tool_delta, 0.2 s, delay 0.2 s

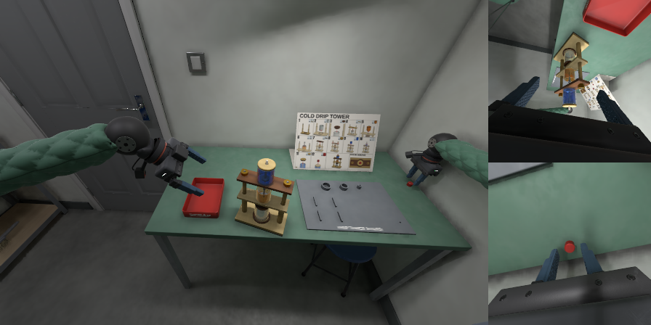R 821 643 647, 0 100 1, 5 -1 100, 42. L -130 380 401, 64 75 17, -8 -16 98, 110. Base. Camera 686, 0 64 77, 100 0 0

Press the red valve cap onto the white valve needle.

R498501510500500500496 L500500500 B500500500
